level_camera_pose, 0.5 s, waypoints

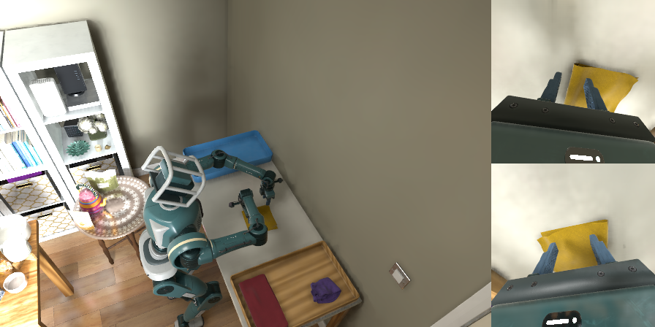R 85 1629 1099, 9 100 3, -32 0 95, 61. L 193 1624 1214, 0 100 0, 32 0 -95, 44. Base. Camera 2451, 3 73 68, 100 -4 0
R521907525509600503468500595061 L548906553500600500532500405044 B500500500

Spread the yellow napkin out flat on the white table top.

R517906542518598506468500595046
